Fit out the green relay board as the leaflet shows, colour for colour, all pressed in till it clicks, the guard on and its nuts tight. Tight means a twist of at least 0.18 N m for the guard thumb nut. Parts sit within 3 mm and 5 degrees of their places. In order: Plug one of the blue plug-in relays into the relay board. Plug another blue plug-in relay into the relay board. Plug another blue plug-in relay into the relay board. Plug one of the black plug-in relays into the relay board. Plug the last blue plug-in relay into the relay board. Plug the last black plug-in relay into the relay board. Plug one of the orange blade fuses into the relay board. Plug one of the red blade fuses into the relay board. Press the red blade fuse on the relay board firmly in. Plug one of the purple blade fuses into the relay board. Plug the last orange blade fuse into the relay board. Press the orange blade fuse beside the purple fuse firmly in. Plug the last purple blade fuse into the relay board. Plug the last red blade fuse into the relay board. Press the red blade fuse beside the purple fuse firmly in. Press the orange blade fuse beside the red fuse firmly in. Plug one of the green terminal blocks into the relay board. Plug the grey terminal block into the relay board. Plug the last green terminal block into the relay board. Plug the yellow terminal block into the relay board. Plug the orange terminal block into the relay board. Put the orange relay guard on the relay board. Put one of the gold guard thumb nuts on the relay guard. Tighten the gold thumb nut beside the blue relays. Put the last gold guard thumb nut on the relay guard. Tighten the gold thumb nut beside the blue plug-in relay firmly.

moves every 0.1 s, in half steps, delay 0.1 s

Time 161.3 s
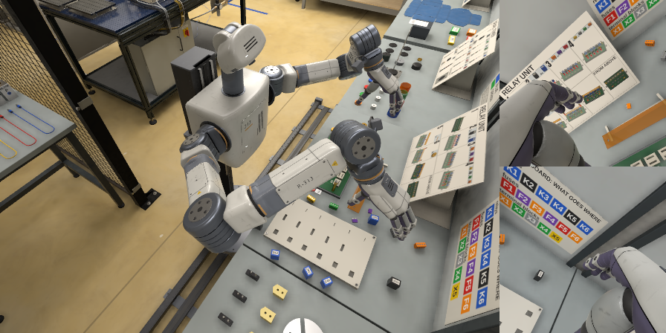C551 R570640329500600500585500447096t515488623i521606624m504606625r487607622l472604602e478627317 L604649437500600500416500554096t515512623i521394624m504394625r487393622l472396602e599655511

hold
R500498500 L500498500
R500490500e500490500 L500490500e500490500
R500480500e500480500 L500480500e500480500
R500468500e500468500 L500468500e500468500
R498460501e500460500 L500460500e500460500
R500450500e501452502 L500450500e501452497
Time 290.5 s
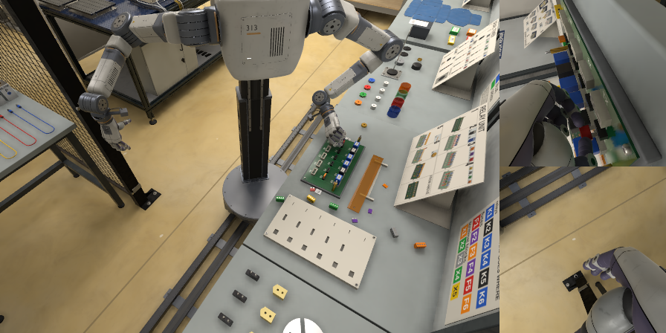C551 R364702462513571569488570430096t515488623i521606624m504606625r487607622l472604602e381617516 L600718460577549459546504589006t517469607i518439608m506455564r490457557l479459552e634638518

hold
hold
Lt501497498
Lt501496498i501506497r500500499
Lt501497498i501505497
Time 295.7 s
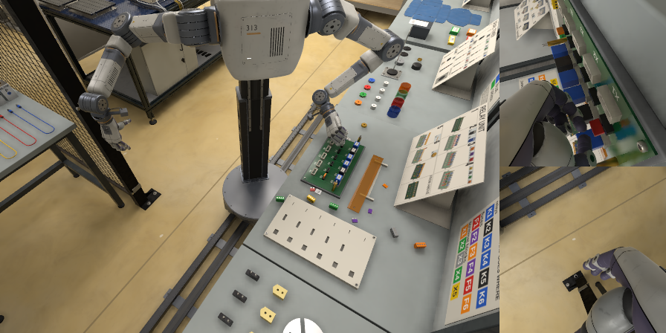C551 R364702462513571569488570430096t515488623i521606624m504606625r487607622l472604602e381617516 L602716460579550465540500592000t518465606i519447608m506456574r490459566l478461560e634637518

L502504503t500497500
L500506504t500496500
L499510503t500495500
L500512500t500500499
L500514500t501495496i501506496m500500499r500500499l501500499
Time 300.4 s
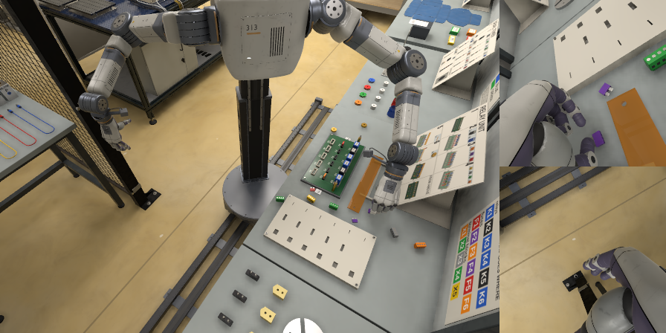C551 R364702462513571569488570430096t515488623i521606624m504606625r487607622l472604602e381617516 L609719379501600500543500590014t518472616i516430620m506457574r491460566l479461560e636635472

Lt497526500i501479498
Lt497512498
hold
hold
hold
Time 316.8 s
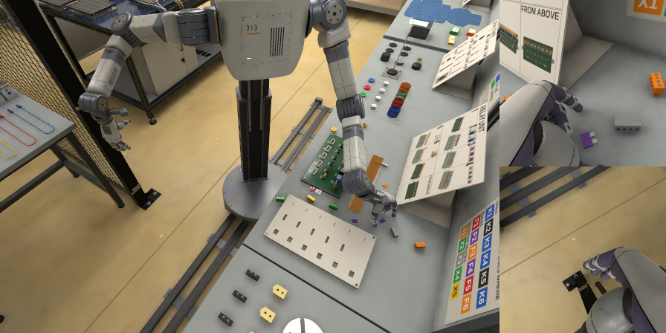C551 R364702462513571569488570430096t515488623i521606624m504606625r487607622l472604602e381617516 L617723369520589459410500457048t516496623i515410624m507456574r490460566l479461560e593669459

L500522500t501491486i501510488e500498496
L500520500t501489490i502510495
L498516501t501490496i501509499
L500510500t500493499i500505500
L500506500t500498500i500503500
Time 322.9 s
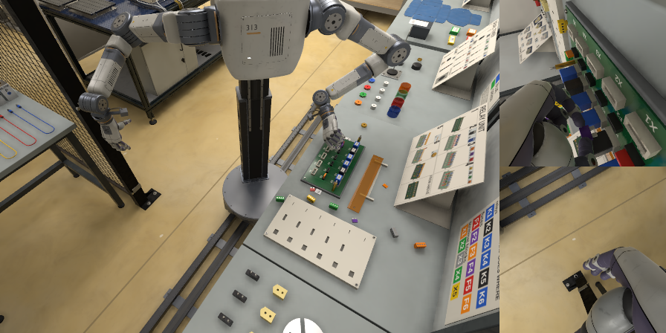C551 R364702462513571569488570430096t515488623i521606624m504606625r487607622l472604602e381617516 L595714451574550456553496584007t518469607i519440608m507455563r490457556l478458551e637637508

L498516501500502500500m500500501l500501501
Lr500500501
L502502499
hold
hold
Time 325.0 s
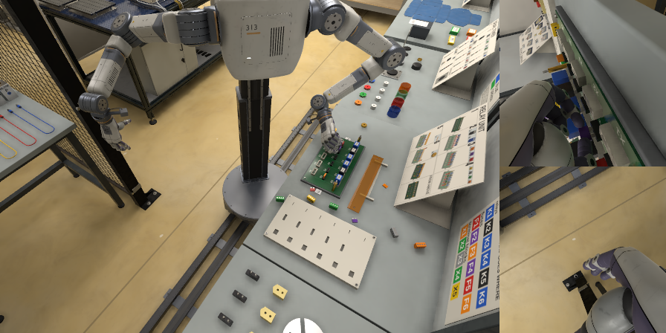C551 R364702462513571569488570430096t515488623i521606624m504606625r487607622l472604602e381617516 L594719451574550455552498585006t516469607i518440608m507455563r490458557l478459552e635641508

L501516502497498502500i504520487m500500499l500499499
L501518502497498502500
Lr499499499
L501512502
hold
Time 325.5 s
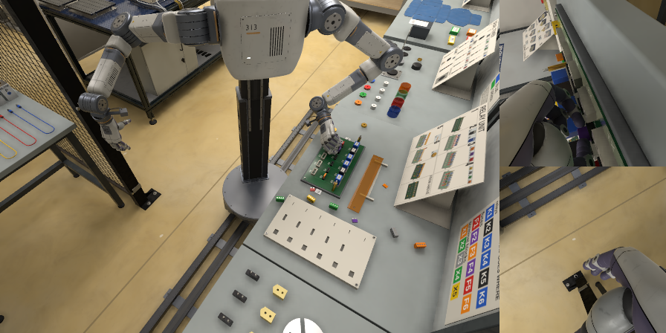C551 R364702462513571569488570430096t515488623i521606624m504606625r487607622l472604602e381617516 L594720452575549455551502586006t515469607i519440608m507455563r490457556l478458551e633643508

L503506501
L503502501
Lt505480488i503519488
hold
hold
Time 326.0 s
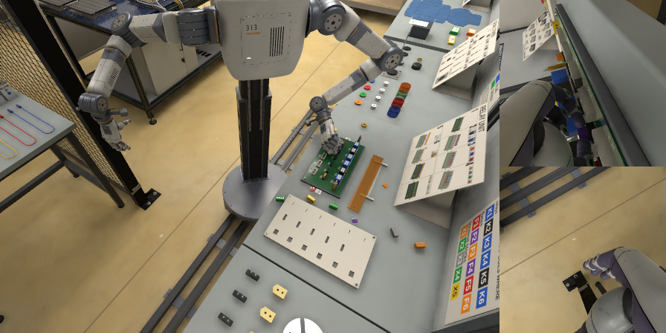C551 R364702461513571569488570430096t515488623i521606624m504606625r487607622l472604602e381617516 L594720452574549455551502586006t515469608i519440608m507455563r490457556l478458551e634643508

Lt504484491i502515491
Lt502494498i501506498
Lt500501500i500499500
L501504502t499504500i499497500
Lt499506500i499494500
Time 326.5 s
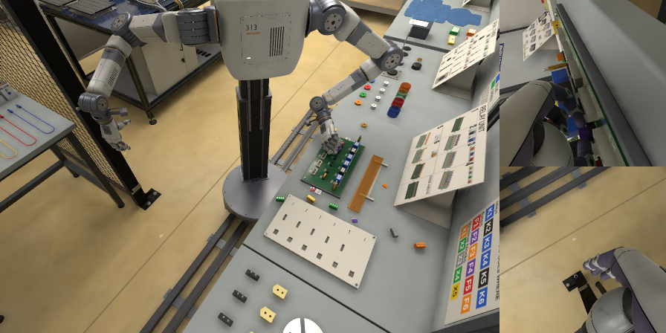C551 R364702462513571569488570430096t515488623i521606624m504606625r487607622l472604602e381617516 L594720452574549455551502586006t516469608i520440608m507455563r489457556l478458551e634643508

L500502500t501504499i499493500m500501505r500502504l500502504
Lt502501499i498493500m500500506r500501503l500501503
Li498497500m500500506r500502506l501502506
Li499500500m500500506r500501504l501500503
L500492500m500501505r500500504l500500503
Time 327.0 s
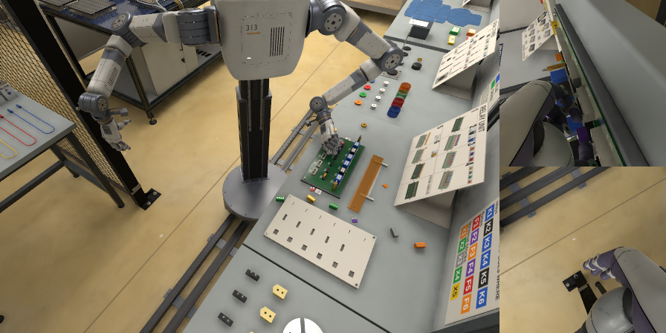C551 R364702461513571569488570430096t515488623i521606624m504606625r487607622l472604602e381617516 L594721452574549455551501586015t517473607i518432607m507455569r490458560l478460555e633643508

L501482497501500502500i500501500r500500502l500500502
L507462492503494505500r500500502
L516448480506486510500r500500502
L531448462510474522500t500499500r500500502l501500501
L543458446512464530500
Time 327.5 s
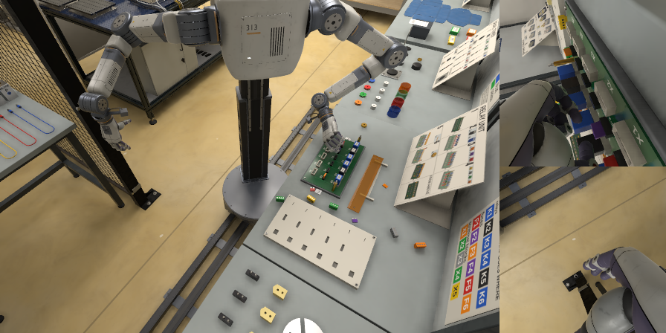C551 R364702462513571569488570430096t515488623i521606624m504606625r487607622l472604602e381617516 L596714450574553459547501588014t517473607i517433607m507456574r490459565l478460558e636639508

L554474433512454539500r500501501
L558486427513450543500l500501501
L561494425508448548500
L562496426504448548500
L564496430500448548500
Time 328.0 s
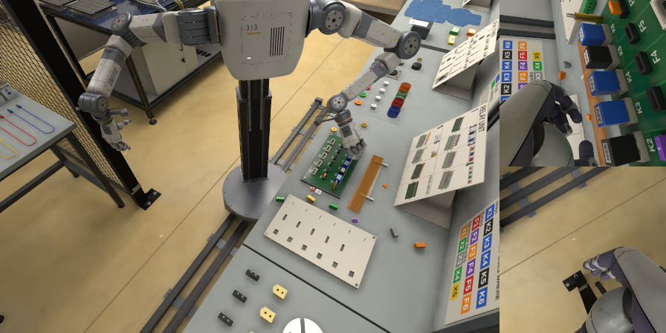C551 R364702461513571569488570430096t515488623i521606624m504606625r487607622l472604602e381617516 L608709435562578492511502599013t517472607i517433607m507456574r490460566l478461560e642629502

L564494430497448548500e513466479
L567494431492448548500
L567496431488450548500
L562502435486452545500
L556506441483456539500
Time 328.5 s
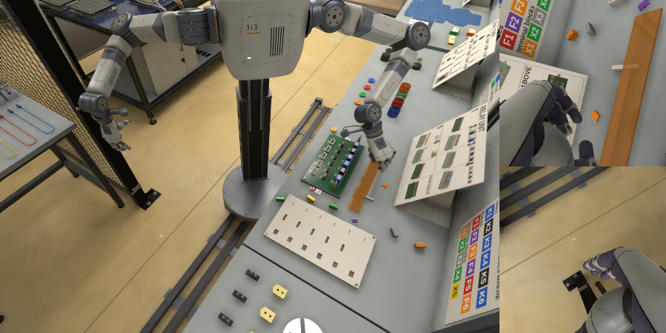C551 R364702461513571569488570430096t515488623i521606624m504606625r487607622l472604602e381617516 L622709419524597508467501594013t517472607i517433607m507456574r490460566l478461560e645622498

L544520455484464529500
L532534471488474520500
L516534484494486510500
L508524493
L502512499
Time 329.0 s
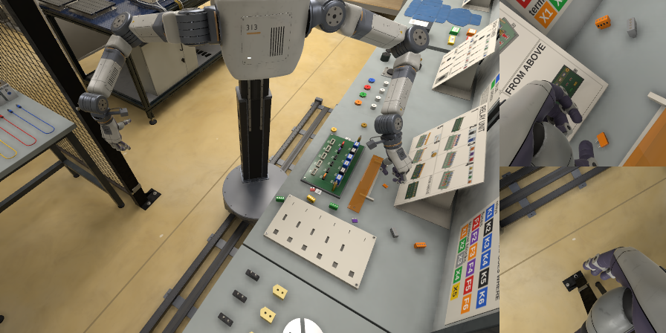C551 R364702461513571569488570430096t515488623i521606624m504606625r487607622l472604602e381617516 L631714408500600501442499582013t517472607i517433607m507456574r490460566l478461560e643625496

hold
hold
hold
Lt501501501i500499502
L500500500498500501500t501507509i498492511
Lt500519517i497477517
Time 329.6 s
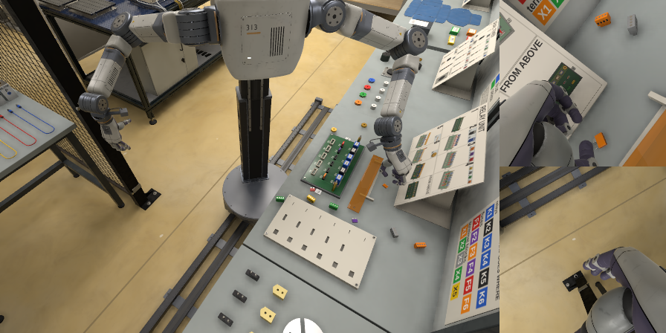C551 R364702462513571569488570430096t515488623i521606624m504606625r487607622l472604602e381617516 L631716408500600500442500582014t518473607i517432609m507456574r490460566l478461560e643626496

Lt499531515i498469513
Lt498529507i501476505
Lt498520500i501486499
hold
Lt499504499i500497499
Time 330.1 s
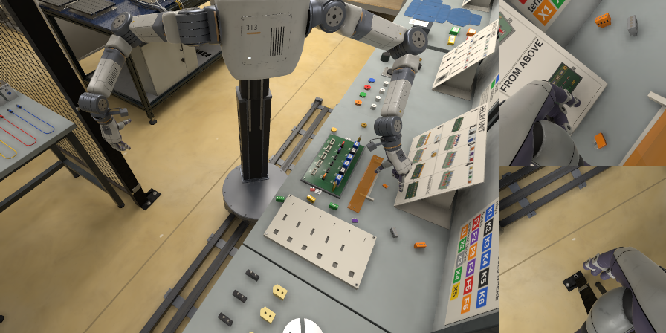C551 R364702462513571569488570430096t515488623i521606624m504606625r487607622l472604602e381617516 L631716408500600500442500582068t516510624i515397624m507456574r490460566l478461560e643626496

hold
hold
hold
L500502500t500489502i500511502
L502506499t500489501
L502512499t500487501i500513501
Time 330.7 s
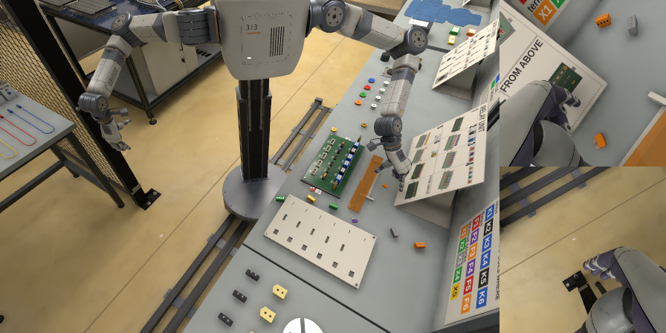C551 R364702462513571569488570430096t515488623i521606624m504606625r487607622l472604602e381617516 L631716408500600500442500582062t515506625i515402625m507456574r490460566l478461560e643626496

L502516499t500490500i500511500
L500524500t500489500i500510500
L500530500t500489500i500510500
L500528500t500490500i500510500
L500522500t500490500i500511500
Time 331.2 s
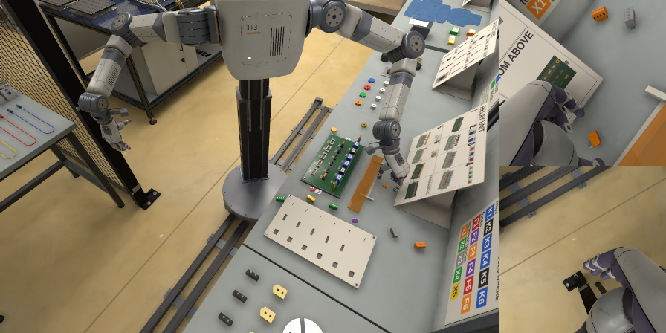C551 R364702462513571569488570430096t515488623i521606624m504606625r487607622l472604602e381617516 L632721408500600500442500582036t515489625i515419626m507456574r490460566l478461560e642629495

L498514501t500491500i500512500
L498510501t500491500i500506500
Lt500498499i500505499
L501504502502500499500t501487497i502516496m500500498r500500498l501499498
Lt502479494i503524492m500500497r500500497
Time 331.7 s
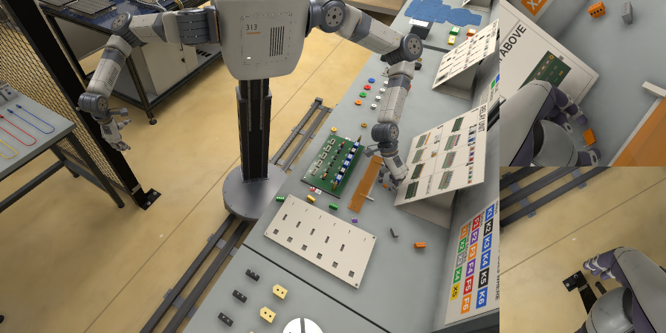C551 R364702462513571569488570430096t515488623i521606624m504606625r487607622l472604602e381617516 L632724408500600500442500582018t515477624i515432625m507456574r490460566l478461560e641632495

Lt502478494i503521493m500500497l501500497
Lt500489497i501510497m500500497r500500497l501500497
Lt500501501i500500501m500500497r500500497
Lt499505502i499496502m500500497r500500497l500500498
L499504498500504500500m500500497r500500497l500500498
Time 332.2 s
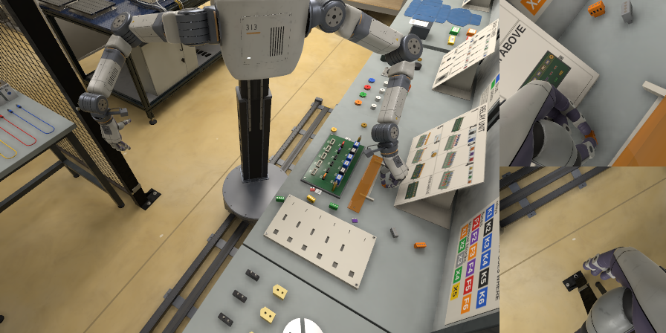C551 R364702462513571569488570430096t515488623i521606624m504606625r487607622l472604602e381617516 L632724408500600500442500582000t516465622i517446622m507456569r490460562l479460555e641632495

L498504497500508500500t500501501i500501501m500500497l500500498
L495504487500518500500m500500497r500499498l500499498
L492504473500532500500t500499500m500499498
L489506460500548500500t501499500r500499499l500499499
L485506453500558500500r500499499
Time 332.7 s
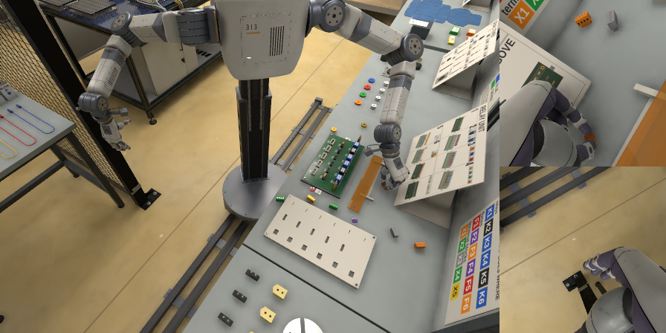C551 R364702462513571569488570430096t515488623i521606624m504606625r487607622l472604602e381617516 L630724404500600500456500590001t514466623i517446624m507456564r490459558l478459553e641631494

L483506452501562502500
L482506451501564502500r500499499
L485506456498556501500e504478441
L488506461498546501500e502476442
L491506468498538501500
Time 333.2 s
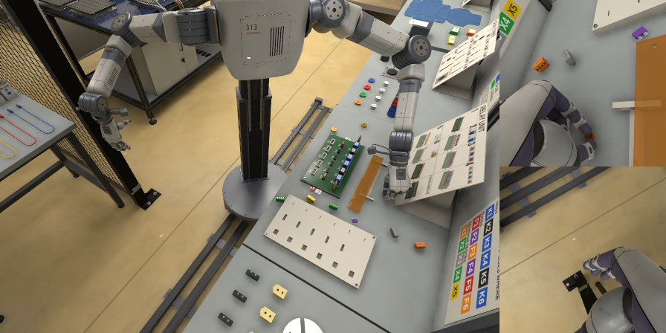C551 R364702462513571569488570430096t515488623i521606624m504606625r487607622l472604602e381617516 L627724394500600501503499600001t514467623i517446624m507455564r490458557l478459552e642628484

L493506472498536501500
L493506472499536498500e491504468
L492504470499536498500e486530483
L491506471500536500500e481544490
L489504467499542503500e475544480
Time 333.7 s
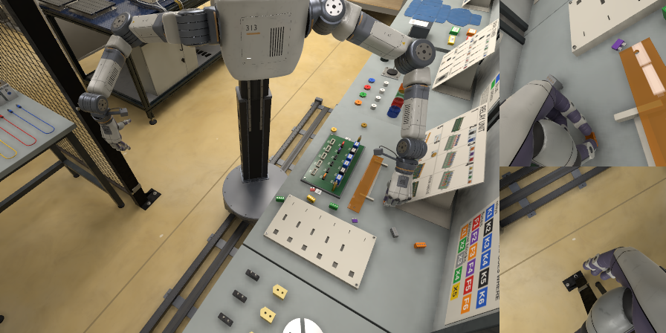C551 R364702462513571569488570430096t515488623i521606624m504606625r487607622l472604602e381617516 L625724387501600501533499594001t515467623i517447624m507455564r490458557l478459552e641626474

L485504460499552503500
L481504453498560501500
L479504450500564500500
L480506452500560500500
L482506455500558500500
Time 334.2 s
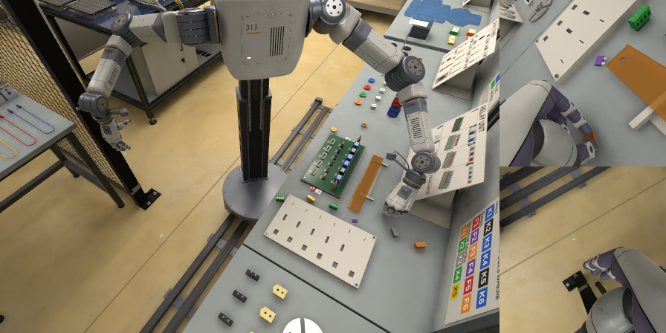C551 R364702462513571569488570430096t515488623i521606624m504606625r487607622l472604602e381617516 L621723377501600500571499570000t516466623i517447624m507455564r490458557l478459552e633636464

L485504465500548500500
L489504476501532502500
L495504487501516502500
L497504495
hold
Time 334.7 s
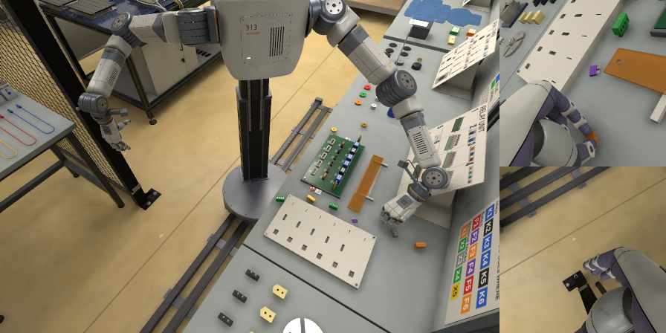C551 R364702461513571569488570430096t515488623i521606624m504606625r487607622l472604602e381617516 L619723370500600500588500547000t516466623i517447624m507455564r490458557l478459552e621639447

hold
hold
hold
Lt500502500i500497500m500500502r500500501l500500501
Lt500505501i499491501m499499504r500501502l500500503
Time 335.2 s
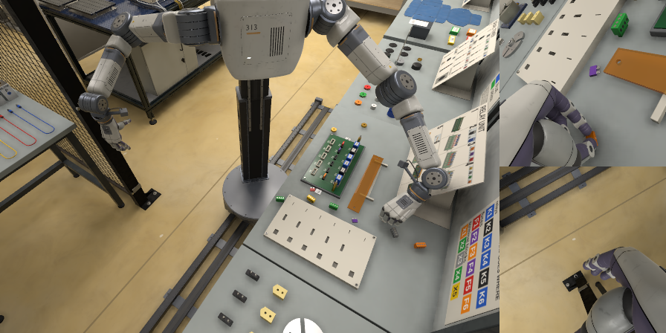C551 R364702462513571569488570430096t515488623i521606624m504606625r487607622l472604602e381617516 L619724370500600500588500547000t516466623i517447624m507455564r490458557l478459552e620639447

Lt499508502i498487502m499501504r500501505l501503504
Lt499509502i498489502m500501507l501502506
Lt499509502m500502505
Lt500509501m500501504r500500502
Lt500508501m500500502r500500502
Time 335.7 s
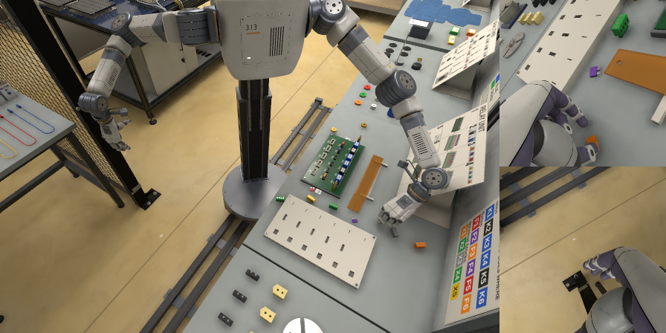C551 R364702462513571569488570430096t515488623i521606624m504606625r487607622l472604602e381617516 L618723370500600500588500547012t515472624i515433626m506457572r490459563l479461559e620639447

Lr500500502
Lr500500502
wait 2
Lt500502501
L503494501
L503482501t501501501
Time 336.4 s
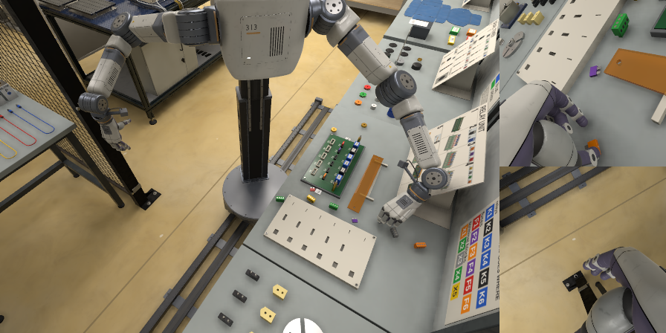C551 R364702462513571569488570430096t515488623i521606624m504606625r487607622l472604602e381617516 L618723370500600500588500547017t515476625i515432626m506457574r490459566l479461559e620639447

L502472499
L502470499t500497500
L500478500t500497499
hold
hold
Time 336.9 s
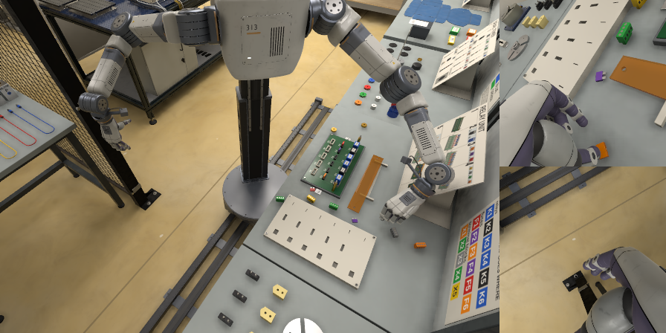C551 R364702462513571569488570430096t515488623i521606624m504606625r487607622l472604602e381617516 L619718370500600500588500547015t515475625i515432626m506457574r490459566l479461559e624637450

hold
L500492500
L500480500e514484508
L502466499500490500500
L503460501503478501500
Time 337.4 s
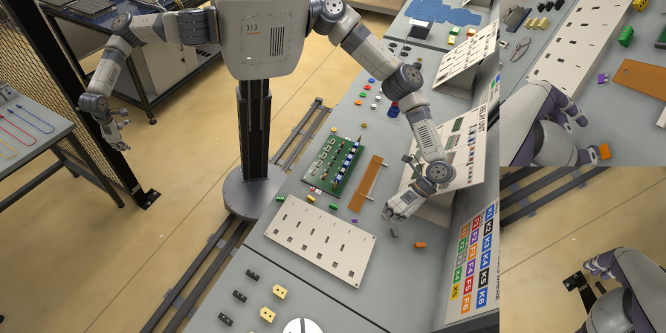C551 R364702461513571569488570430096t515488623i521606624m504606625r487607622l472604602e381617516 L619715370500600500588500547015t515474624i515432626m506457574r490459566l479461559e625636450

L503470501505460504500
L503486501506444506500
L504498503507432508500
L505500502508428510500e529480539
L505500502506426510500
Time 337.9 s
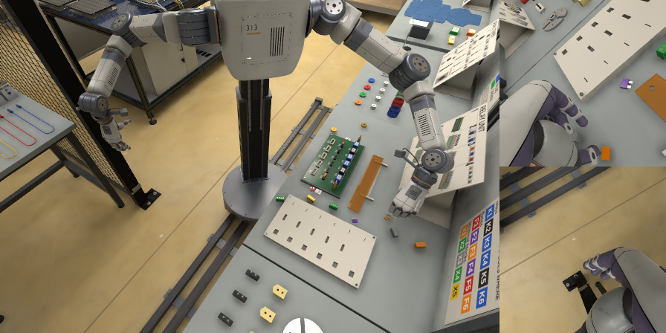C551 R364702462513571569488570430096t515488623i521606624m504606625r487607622l472604602e381617516 L619711370495600504561500579015t515474624i515432626m506457574r490459566l479461559e633632459

L505498502504428511500
L504500503501432511500
L504500503501436511500
L504502503501440511500
L504500503500442509500e506500519
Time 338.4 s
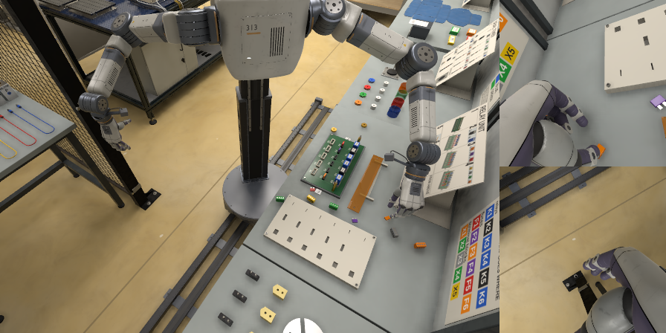C551 R364702462513571569488570430096t515488623i521606624m504606625r487607622l472604602e381617516 L620711371485599501508500600015t515474624i515432626m506457574r490459566l479461559e638626466

L502502503500442509500e500524530
L502500503499438510500
L505500504496432509500
L506500503494428510500
L504500503493426508500
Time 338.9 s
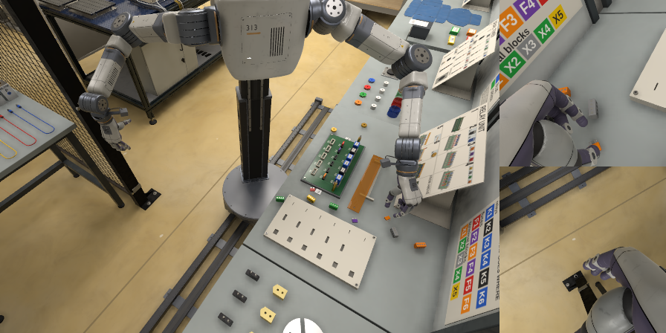C551 R364702462513571569488570430096t515488623i521606624m504606625r487607622l472604602e381617516 L621711372479597490457500590015t515474624i515432626m506457574r490459566l479461559e639630472

L504500503493424508500
L504500503490424508500
L502502503490424508500
L500502504490426506500e470542483
L500502504490426503500
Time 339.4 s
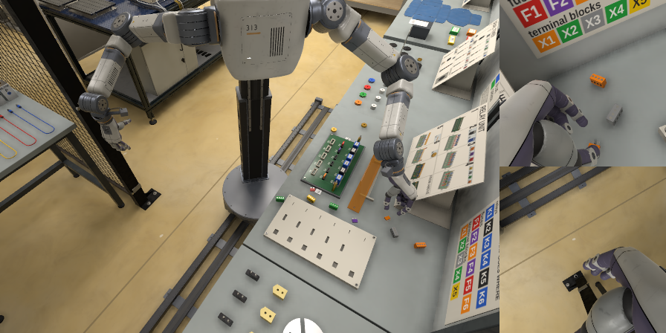C551 R364702462513571569488570430096t515488623i521606624m504606625r487607622l472604602e381617516 L622710372484594471412500547015t515474624i515432626m506457574r490459566l479461559e634641474

L500502504489426501500
L497502504489426501500
L497502502491428500500e448540456
L497504502493434499500
L498502501492444498500
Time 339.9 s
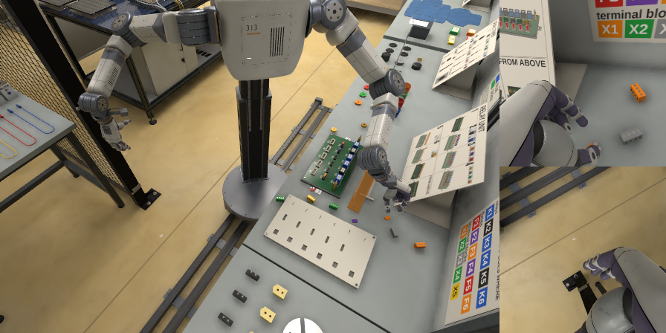C551 R364702462513571569488570430096t515488623i521606624m504606625r487607622l472604602e381617516 L622710372505591458401500488015t515474624i515432626m506457574r490459566l479461559e624651467

L497502502495460498500
L498502501497478499500
hold
hold
L500500500500500500500
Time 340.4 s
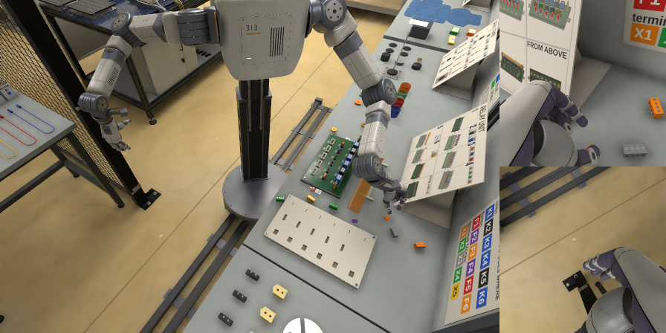C551 R364702462513571569488570430096t515488623i521606624m504606625r487607622l472604602e381617516 L622711372516589458407500464015t515474624i515432626m506457574r490459566l479461559e616655461

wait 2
Li500499500
Lt499507501i499491501
Lt499519502i499478501
Lt500530500i500472499
Lt501529497i501475497
Lt500520497i501483497
Lt500510498
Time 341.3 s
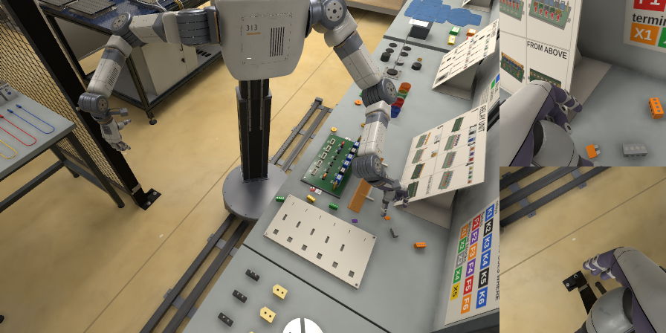C551 R364702462513571569488570430096t515488623i521606624m504606625r487607622l472604602e381617516 L622711372516589458407500464058t515503625i515403626m506457574r490459566l479461559e616655461

hold
hold
hold
L501502497t500491502i500512502
L500506496t500487502
L497518495t500485500i500515497
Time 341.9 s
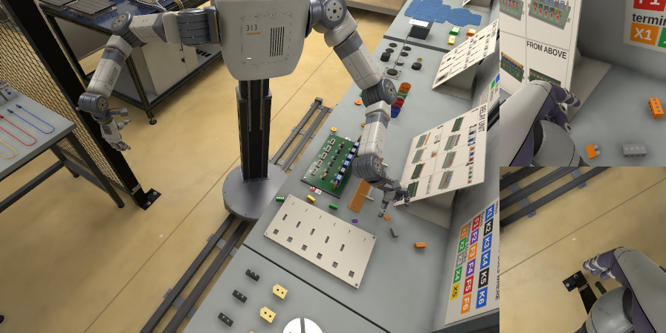C551 R364702462513571569488570430096t515488623i521606624m504606625r487607622l472604602e381617516 L623711372516589458407500464063t515507624i515402625m506457574r490459566l479461559e616655461

L498530497t500489496i500512491
L500540500t500491491i501514483
L499546503t501489483i501511486e489508497
L499548503t501490486i501510492
L500548500t500489491i501509498
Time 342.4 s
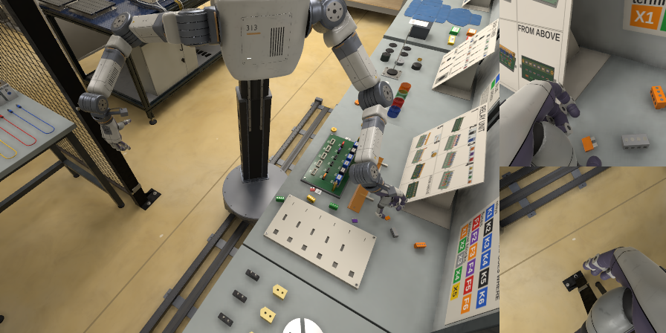C551 R364702462513571569488570430096t515488623i521606624m504606625r487607622l472604602e381617516 L622719372516589458407500464031t517487612i516424608m506457574r490459566l479461559e613657460

L500544500t501490497i501505500
L500538500t500495499i500504500
L500524500
L500512500i500501500
L500504500t500499500
